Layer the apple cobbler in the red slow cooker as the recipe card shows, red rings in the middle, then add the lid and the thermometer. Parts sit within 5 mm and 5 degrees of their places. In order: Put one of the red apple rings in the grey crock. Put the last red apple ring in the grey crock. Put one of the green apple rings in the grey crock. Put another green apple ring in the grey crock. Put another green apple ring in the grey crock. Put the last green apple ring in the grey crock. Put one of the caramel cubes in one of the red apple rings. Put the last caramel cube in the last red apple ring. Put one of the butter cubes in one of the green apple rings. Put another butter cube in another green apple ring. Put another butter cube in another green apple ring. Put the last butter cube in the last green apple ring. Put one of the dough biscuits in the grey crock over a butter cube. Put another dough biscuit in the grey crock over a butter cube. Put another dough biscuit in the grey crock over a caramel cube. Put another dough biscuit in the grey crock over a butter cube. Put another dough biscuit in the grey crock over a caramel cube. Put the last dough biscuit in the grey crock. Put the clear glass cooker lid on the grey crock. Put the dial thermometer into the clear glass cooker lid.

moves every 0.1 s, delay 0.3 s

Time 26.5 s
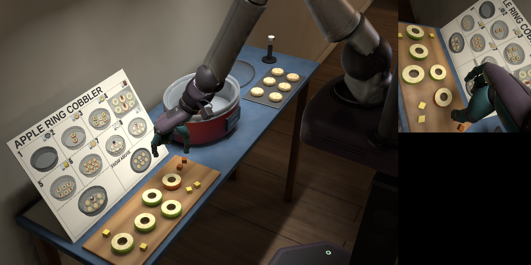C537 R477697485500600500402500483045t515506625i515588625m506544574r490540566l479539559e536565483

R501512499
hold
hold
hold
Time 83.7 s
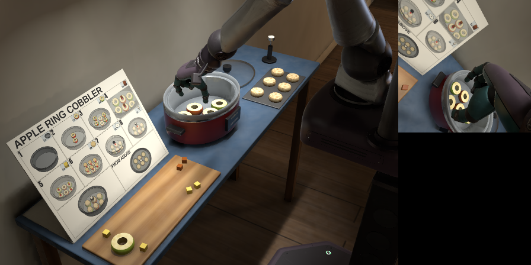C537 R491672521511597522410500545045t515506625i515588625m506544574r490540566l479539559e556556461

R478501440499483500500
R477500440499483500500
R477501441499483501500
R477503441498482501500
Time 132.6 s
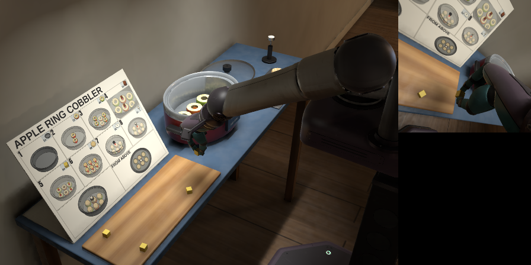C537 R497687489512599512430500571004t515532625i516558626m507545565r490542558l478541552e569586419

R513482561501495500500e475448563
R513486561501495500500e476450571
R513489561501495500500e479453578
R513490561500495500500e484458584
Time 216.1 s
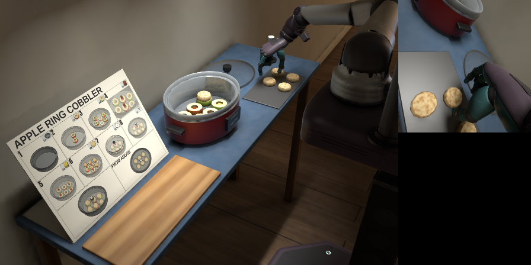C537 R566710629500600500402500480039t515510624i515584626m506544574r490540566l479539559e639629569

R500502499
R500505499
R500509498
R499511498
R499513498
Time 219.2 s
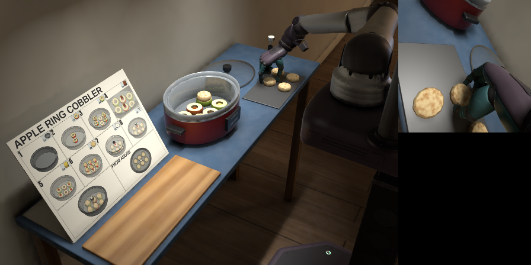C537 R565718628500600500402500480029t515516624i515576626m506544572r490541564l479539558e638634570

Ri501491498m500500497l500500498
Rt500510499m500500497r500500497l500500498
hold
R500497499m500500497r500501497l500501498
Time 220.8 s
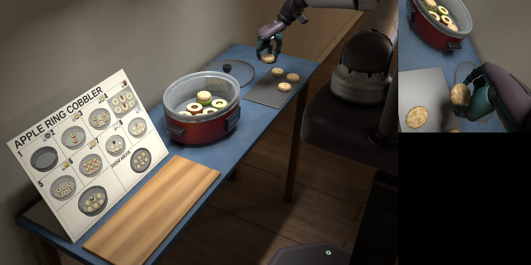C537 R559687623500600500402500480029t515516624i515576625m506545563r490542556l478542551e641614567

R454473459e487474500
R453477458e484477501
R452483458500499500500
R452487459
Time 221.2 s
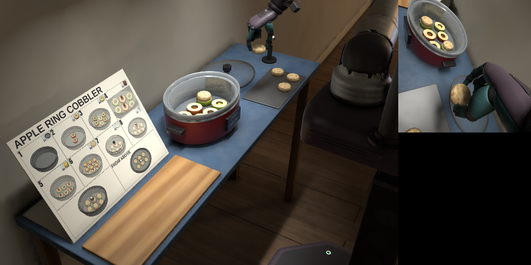C537 R547675613500600500402500479029t515516624i515576625m506545563r490542556l478542551e639604566

R452491458
R452494458
R452496458500499501500
R451498458e467488507
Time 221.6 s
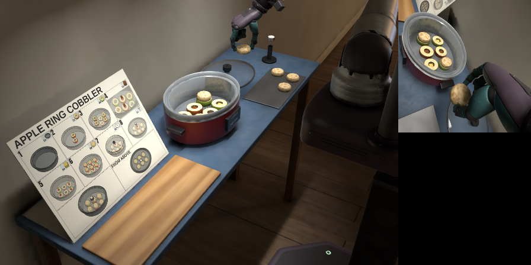C537 R532671601500600500402500479029t515516624i515576625m506545563r490542556l478542551e632598567

R450499457e464489507
R450500456500499500500
R450502457
R451505458
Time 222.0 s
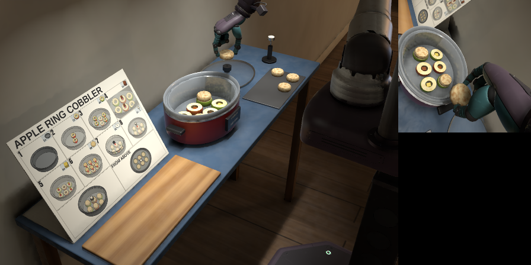C537 R517670588500600500402500478029t515516624i515576625m506545563r490542556l478542551e622593569

R453512461
R458522464
R470537473
R483549483500499501500e472523510
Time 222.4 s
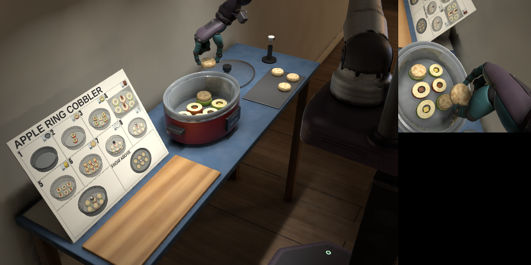C537 R501672575501600500403500477029t515516624i515576625m506545563r490542556l478542551e608589570

R493555492e481530512
R499555497e486532511
R500548498e488527509
R501539498e490523507
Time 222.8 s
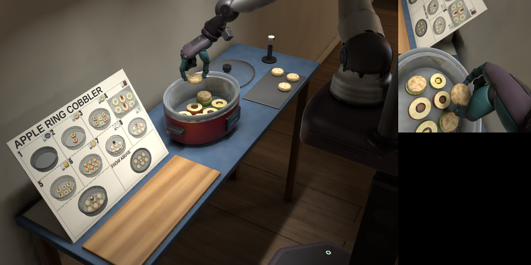C537 R493685569500600500403500477029t515516624i515576625m506545563r490542556l478542551e598594573

R501525498t501510499e493515504
Re496508502
hold
hold
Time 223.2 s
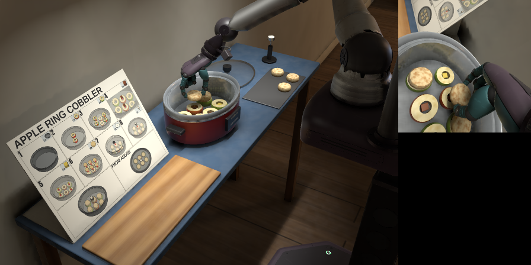C537 R493698568500600499403500476029t515516624i515576625m506545563r490542556l478542551e595601575

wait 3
R501499500
hold
hold
R500500500
R500502500
R500504500
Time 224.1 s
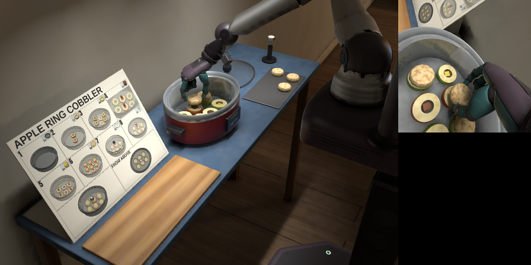C537 R493700569500600500403500476029t515516624i515576625m506545563r490542556l478542551e595602575

R500506499
R500506499
R500506499
R501506499
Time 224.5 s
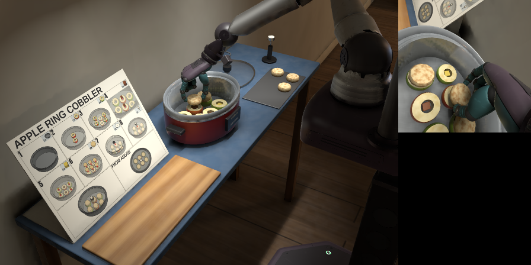C537 R493701569500600500403500476029t515516624i515576625m506545563r490542556l478542551e594603576

R501507499
R501506499
R501505499
R501503499
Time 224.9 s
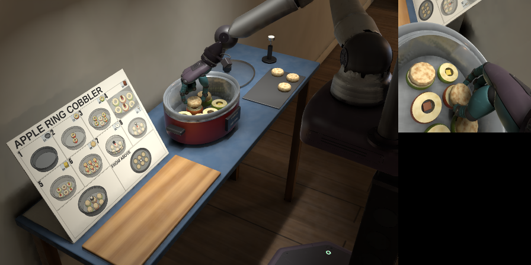C537 R493703569500600500403500476029t515516624i515576625m506545563r490542556l478542551e593604576

R500503499
R500503499
R500503499
R501503499
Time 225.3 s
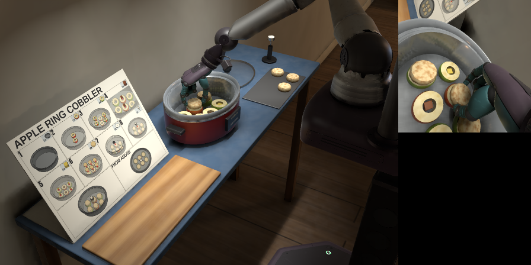C537 R493705569500600500403500476029t515516624i515576625m506545563r490542556l478542551e593605576

R501503499
R501503499
R501499499
hold
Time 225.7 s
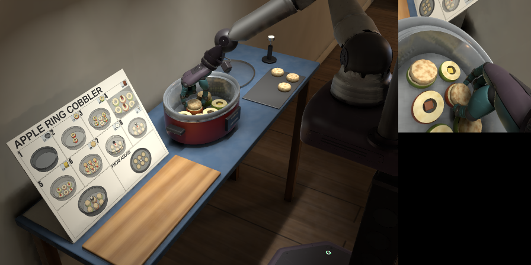C537 R493705569500600500403500476029t515516624i515576625m506545563r490542556l478542551e593605576

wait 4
Rt501506500i500495500
Rt500501500i500499500
Rt500498500i500502500
Rt500496500i500503500
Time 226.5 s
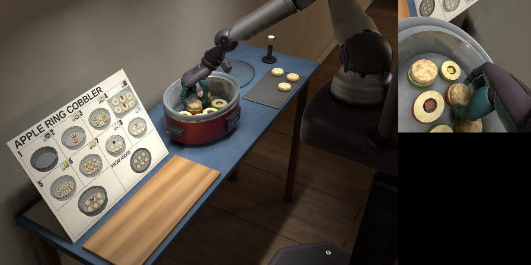C537 R493705569500600500403500476029t515516625i515576625m506545563r490542556l478542551e593605576

Rt500494500i500506500m500500502r500499501l500499501
Rm500499506r501497503
Rm500500506r500499506l501498505
Rt500499500m500500506r500499505l501499503
Rm500500505l501499506
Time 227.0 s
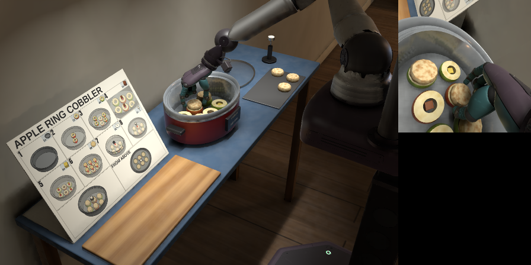C537 R493705569500600500403500476038t515510625i515582625m506544565r490541557l478541552e593605576

Rm500499504r500500502
Rm500499503r500500502l500499504
Rr500500502
Rm500500501r500500502
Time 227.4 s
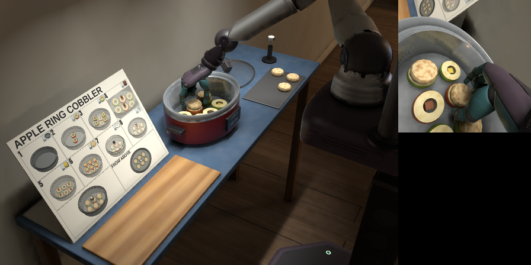C537 R493705569500600500403500476039t515509625i515583625m506544573r490540563l479539558e593605576

Rr500500502
hold
R500495499
R500485499500501500500
R501472499
R504459500501503500500
R507450503501505500500
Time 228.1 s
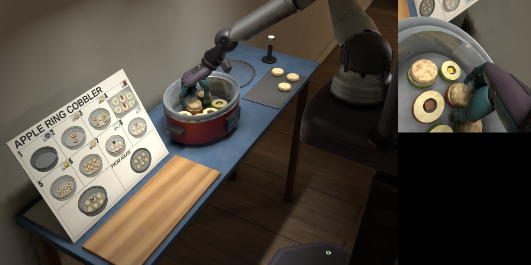C537 R493705569500600500403500476039t515509625i515583625m506543574r490540566l478539560e593604576

R512443505502509500500
R517443509502513500500
R525448513503517500500
R533458517503520500500
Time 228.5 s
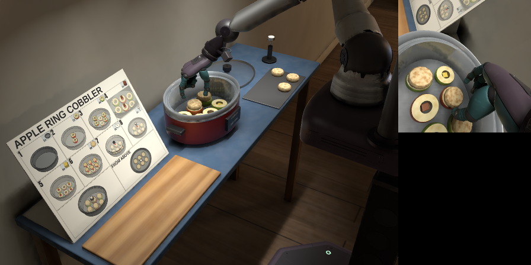C537 R494693569500600501402500480039t515509625i515583625m506543574r490540566l478539560e596593572

R537469520503522500500
R540479521504522500500
R543486523504523499500
R545491523504523499500
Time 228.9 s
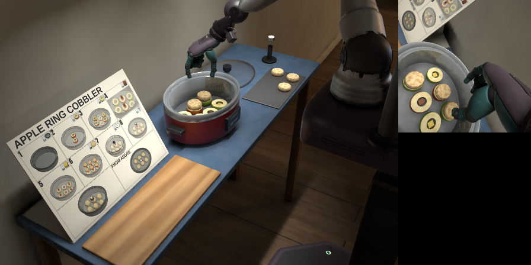C537 R502677574500600504400500498039t515509625i515583625m506543574r490540566l478539560e602574562

R547494524504523499500
R548497524504523499500
R548498524504523498500
R547499524505523498500
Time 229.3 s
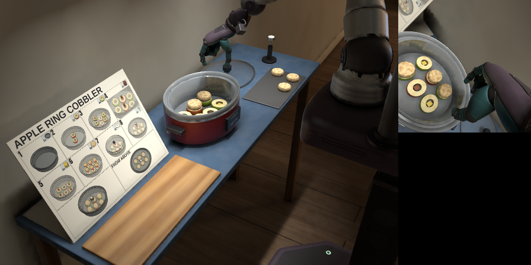C537 R515673581502600507403500522039t515509625i515583625m506543574r490540566l478539560e603561550

R547499524505523498500
R547500525505523498500
R548501527504523497500
R548502528504523497500
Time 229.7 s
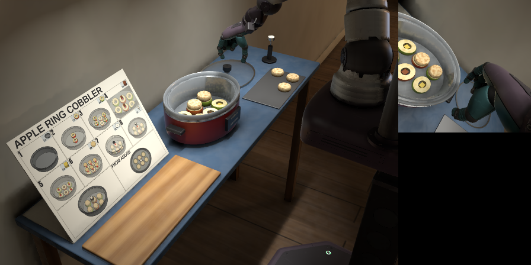C537 R529673589506599511411500546039t515509625i515583625m506543574r490540566l478539560e597552539

R548503529503523497500
R547505529503523497500
R546508529503524497500
R545512527503524496500
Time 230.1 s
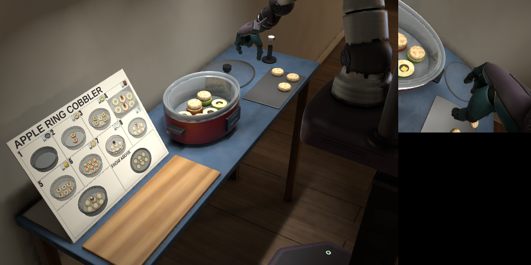C537 R544674597511599513425500566039t515509625i515583625m506543574r490540566l478539560e589549533

R545516526503523496500
R544522525503522496500
R543531524502521497500
R540540522501520498500
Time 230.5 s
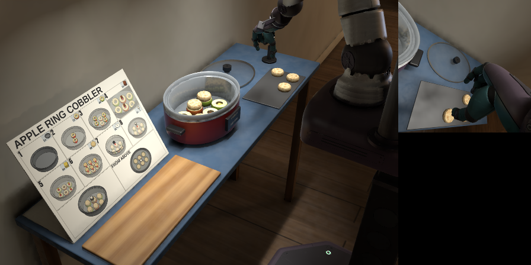C537 R558677606517598511444500583039t515509625i515583625m506543574r490540566l478539560e578552533

R534547519501517499500
R528550515501514499500e468545534
R521551511501510499500e471546531
R514548507500507499500e476544527
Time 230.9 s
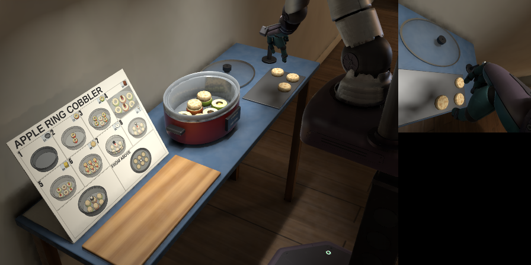C537 R571686613522597508464500593039t515509625i515583625m506543574r490540566l478539560e568561541

R508542504500504500500e481539523
R505533502e486531517
R502521501e491520511
Re496511505
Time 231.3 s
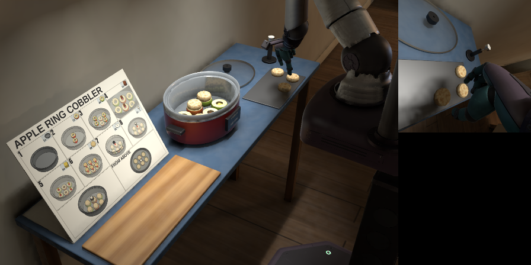C537 R578702617523597506475500597039t515509625i515583625m506543574r490540566l478539560e560574551

hold
hold
hold
R501499499
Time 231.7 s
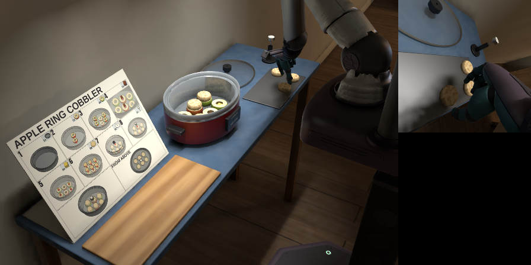C537 R578709618523597505476500597039t515509625i515583625m506543574r490540566l478539560e558579553

R501501499
R500504499
R499508499
R499513499
R500517498
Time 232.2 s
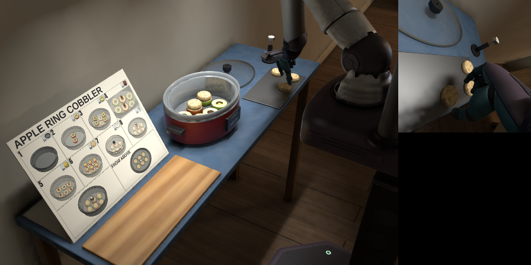C537 R578709618523597505476500597039t515509625i515583625m506543574r490540566l478539560e558580553

R500519498
R500519498
R500515498
R501511498
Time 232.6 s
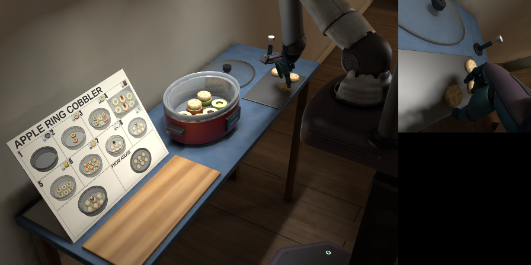C537 R578714617523597505476500597039t515509625i515583625m506543574r490540566l478539560e557584555

hold
hold
hold
hold
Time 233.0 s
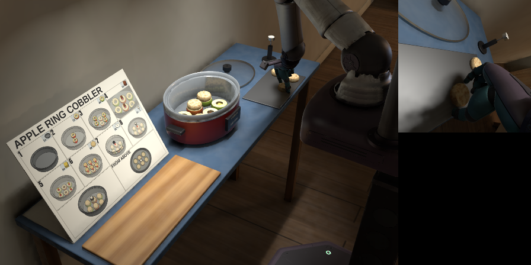C537 R578718617523597505476500597039t515509625i515583625m506543574r490540566l478539560e555588557

Rt500502500i500496500
Rt500504500i500495500
Ri500495500
Rt500504500i500495500
Rt500503500i500495500
Rt500504500i500495500
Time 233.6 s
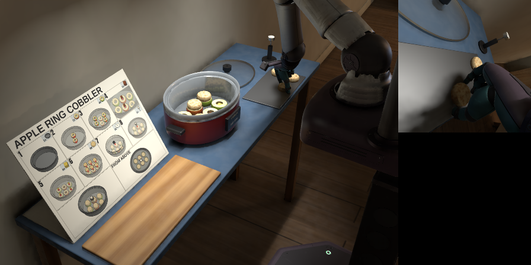C537 R578719617523597505476500597035t515512625i515579625m506543574r490540566l478539560e555588557

Rt500500499i500499500
Rt500505499i501495499m500500499r500500499l500500499
Rt500508499i501492499m500500497r500500497l501500497
hold
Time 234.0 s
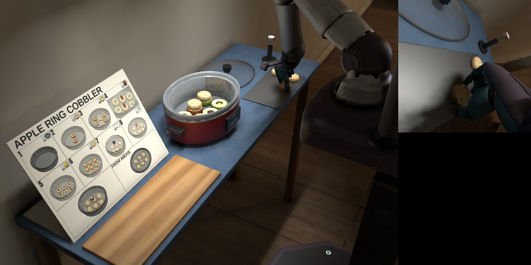C537 R578719617523597505476500597031t515514625i515576626m506543574r490540566l478539560e555588557

Rt500510499i500491499m500500497r500500497l501501497
Rm500500497r500500497l501501497
Rm500500497
Rt501509499m500500497r500500497l500500498
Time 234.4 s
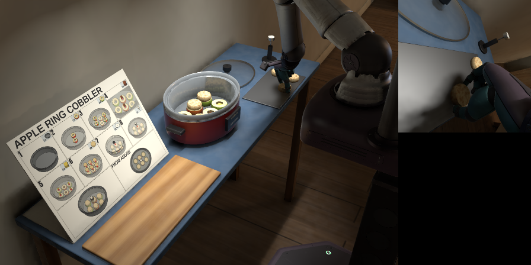C537 R578719617523597505476500597029t515515624i515575625m506543571r490540563l479539557e555588557

R501491499
R502481499m500500497r500501497l500500498
R501467498
R499457498m500500497r500501498l500501498
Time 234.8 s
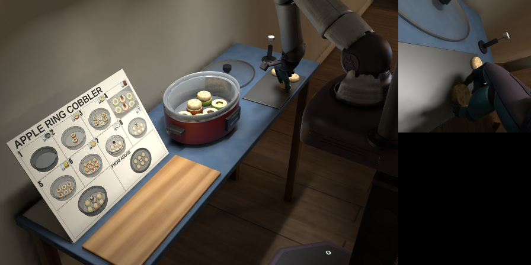C537 R578718617523597505476500597029t515515624i514575625m506543567r490540559l479540554e555588557

R496447496
R492440494
R489437491t500509499m500501499r500501499l500501499
R486439489
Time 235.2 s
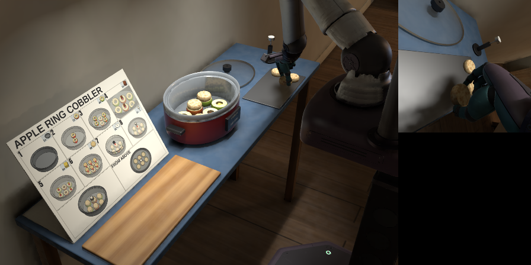C537 R578707617523597506476500597029t515515624i514575625m506543564r490541557l479541552e558577552

R481443486
R474447483m500501499r499502499
R467453478
R460461474
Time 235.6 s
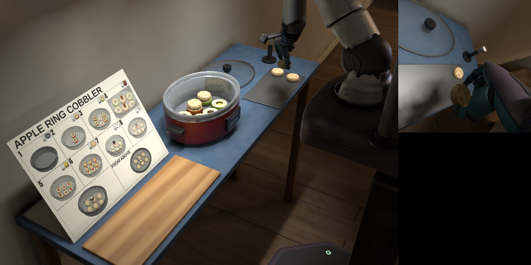C537 R574688614523597506476500597030t515515624i514575625m506544563r490542556l478542551e561563539

R456470470
R454477469
R452483467
R450486465
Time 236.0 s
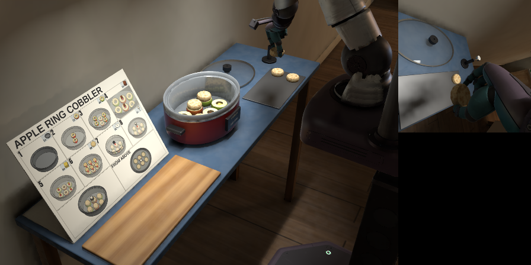C537 R562675607523597506476500597030t515515624i514575625m506545562r490543556l478542551e557556522

R449491464
R449494464
R450498464
R451500464
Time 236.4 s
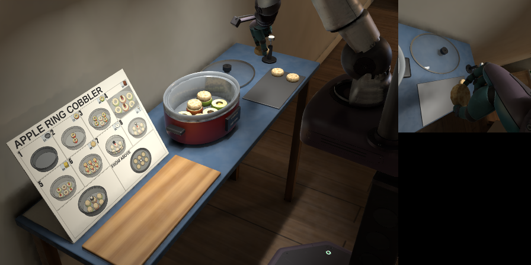C537 R547670596523597506476500597030t515515624i514575625m506545562r490543556l478542551e548556506

R452502464
R452505465
R453513467500501500500
R456523469
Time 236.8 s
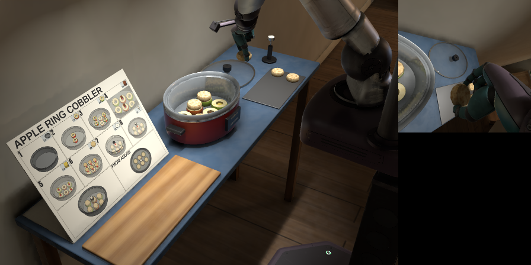C537 R531670585523597506476500597030t515515624i514575625m506545562r490543556l478542551e541561491

R467536477
R480547486
R492553494
R498553498
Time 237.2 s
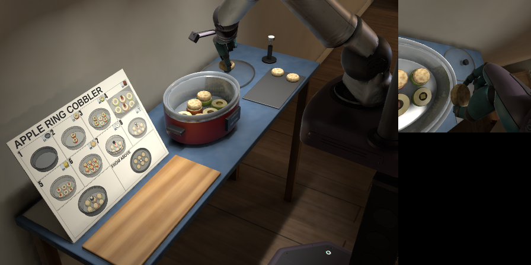C537 R517676575524597506477500597030t515515624i514575625m506545562r490543556l478542551e534569481

R501547499
R502539499
R502526499
hold
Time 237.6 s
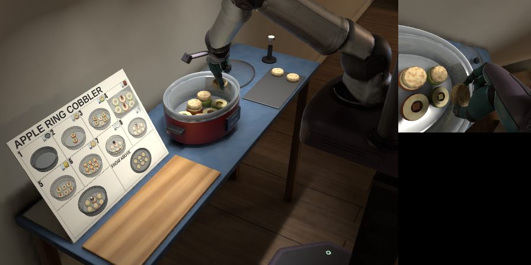C537 R514692574524597505477500597030t515515624i514575625m506545562r490543556l478542551e525580482

R501505500
hold
hold
hold
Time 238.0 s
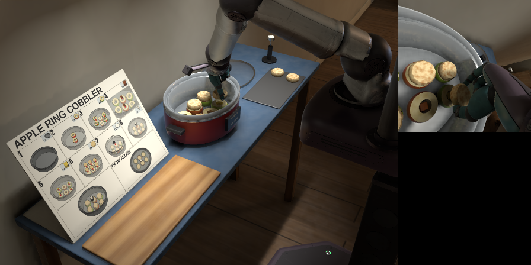C537 R514699574524597505477500597030t515515624i514575625m506545562r490543556l478542551e522585483

hold
hold
R502499501
hold
Rt499509499i502490498
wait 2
R501500500
